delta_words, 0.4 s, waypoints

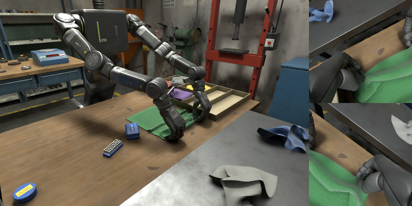R 80 449 660, -6 96 28, 73 23 -64, 0, tips 16 43 122, 21 60 125, 4 57 125, -12 54 121, -28 55 109. L 199 449 786, -33 94 1, -66 -24 71, 0, tips 16 -43 122, 19 -58 126, 4 -56 125, -12 -51 121, -27 -53 109. Base. Camera 1272, -1 42 91, 100 2 0

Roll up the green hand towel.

R left 1 up 18 away 1 tipnear 6 tipright 7 close 1t500507498i500491497m500497499r500500500l500501500 L left 1 up 18 away 1 tipnear 6 tipright 7t502491497i501512497m500504499r500501500l500501500
